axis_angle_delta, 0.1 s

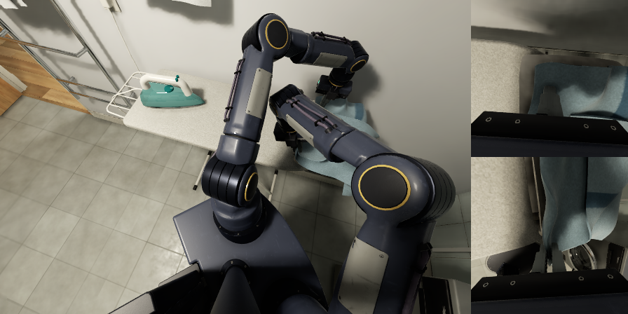R 344 246 996, 29 -28 -91, 65 -65 40, 8. L 575 378 973, 6 6 -100, 70 -71 1, 0. Camera 2 58 1585, 20 39 -90, 89 -46 0

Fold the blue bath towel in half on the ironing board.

right position: 0.0 0.0 0.0; gripper: 0.6
left position: -0.1 0.0 -0.2; gripper: 0.0
